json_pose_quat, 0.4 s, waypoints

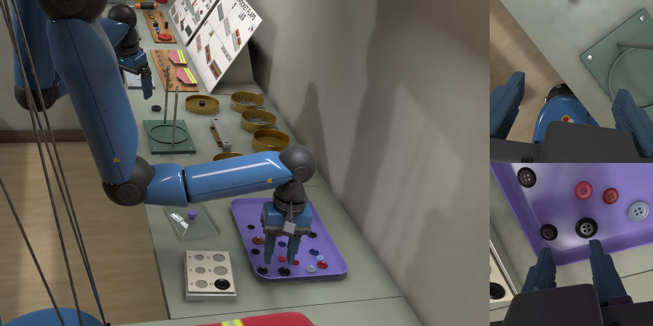R 479 -323 56, -1 0 -100, 96 -28 0, 38. L 353 408 122, 21 15 -97, 57 -82 0, 94. Base. Camera -87 -1219 870, 39 77 -50, 91 -39 12
{"right": {"position": [0.479, -0.323, 0.056], "rotation": [0.000, -0.800, -0.601, 0.004], "gripper": 0.038}, "left": {"position": [0.353, 0.408, 0.122], "rotation": [0.039, -0.946, -0.298, -0.122], "gripper": 0.094}, "base": [0.000, 0.000, 0.000]}

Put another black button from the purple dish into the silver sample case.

{"right": {"position": [0.501, -0.321, 0.034], "rotation": [0.000, -0.800, -0.600, 0.002]}, "left": {"position": [0.353, 0.408, 0.121]}}
